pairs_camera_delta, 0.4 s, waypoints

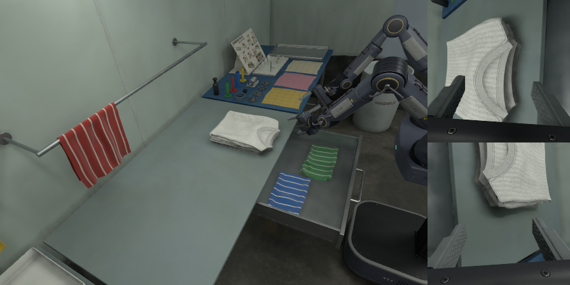R 517 -209 1469, -76 51 40, -62 -76 -21, 80. L 415 -87 1330, -36 5 93, 62 76 20, 80. Base. Camera 1772, -11 -78 -61

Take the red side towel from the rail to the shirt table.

R: position x=-21 y=-40 z=-7 rotation rx=+14.4 ry=-13.8 rz=+19.4 | L: position x=-24 y=-38 z=-9 rotation rx=+13.1 ry=-17.7 rz=+16.7 | base forward=+0 left=+0 turn_left=+0.0
